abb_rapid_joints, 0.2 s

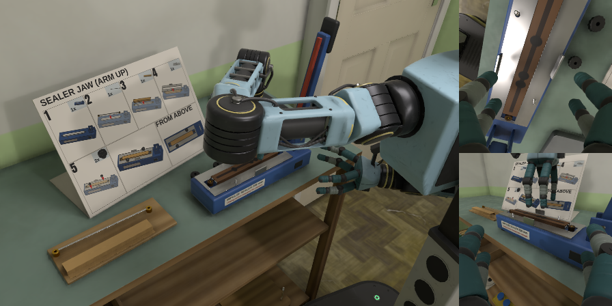R joints -29 11 -65 118 -67 -8 135, 205 196 93, 56 83 -2, 83 -56 1, 112, tips 19 -66 131, 19 66 131, -19 66 131, -19 -66 131. L joints 36 98 -40 133 -88 83 73, 333 350 116, 0 0 -100, 82 57 0, 86, tips 18 51 131, 19 -51 131, -19 -50 131, -19 50 131. Torso joints 653. Base. Camera -430 750 757, 71 -33 -62, -39 -92 4
T_ROB_R: MoveAbsJ [-28.8,11.0,-65.5,117.6,-67.3,-8.2,135.0], vmax, fine, tool0;
T_ROB_R: g_MoveTo 111.7;
T_ROB_R: Set_thumb [18.6,-65.9,131.1];
T_ROB_R: Set_index [18.6,65.7,131.2];
T_ROB_R: Set_middle [-18.6,65.7,131.2];
T_ROB_R: Set_ring [-18.6,-65.8,131.2];
T_ROB_L: MoveAbsJ [36.5,98.1,-39.7,132.9,-87.5,83.5,72.8], vmax, fine, tool0;
T_ROB_L: g_MoveTo 85.7;
T_ROB_L: Set_thumb [18.5,51.3,131.0];
T_ROB_L: Set_index [18.6,-50.7,131.2];
T_ROB_L: Set_middle [-18.6,-50.4,130.9];
T_ROB_L: Set_ring [-18.6,50.4,131.1];
Set_torso [653.2];
Set_base [0.0,0.0,0.0];

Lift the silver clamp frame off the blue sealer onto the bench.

T_ROB_R: Set_thumb [18.6,-65.8,131.2];
T_ROB_R: Set_ring [-18.6,-65.7,131.2];
T_ROB_L: MoveAbsJ [36.0,99.6,-40.8,135.5,-87.9,81.4,66.2], vmax, fine, tool0;
T_ROB_L: g_MoveTo 94.6;
T_ROB_L: Set_thumb [18.5,56.1,131.0];
T_ROB_L: Set_index [18.6,-56.3,131.2];
T_ROB_L: Set_middle [-18.6,-56.4,130.9];
T_ROB_L: Set_ring [-18.6,56.4,131.1];
Set_base [-0.1,0.0,0.0];
